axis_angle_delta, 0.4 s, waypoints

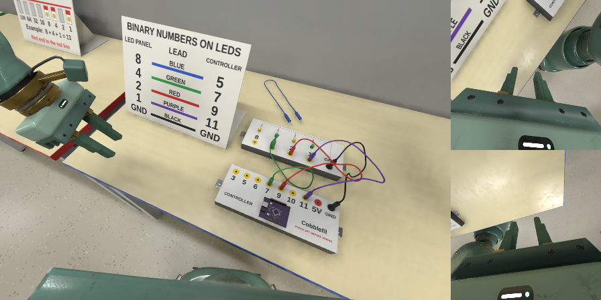R 192 -580 211, -19 8 -98, -39 -92 0, 34. L 390 263 184, 3 -37 -93, -100 -8 0, 34. Base. Head 5 56. Camera 192 5 486, 56 5 -83, 9 -100 0

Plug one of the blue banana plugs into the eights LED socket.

right position: 0.0 0.1 0.1; rotation: -1.00 0.06 0.05 0.1
left position: 0.0 0.1 0.0; rotation: -0.95 0.21 -0.22 0.1
base: 5.4 1.9 13.3
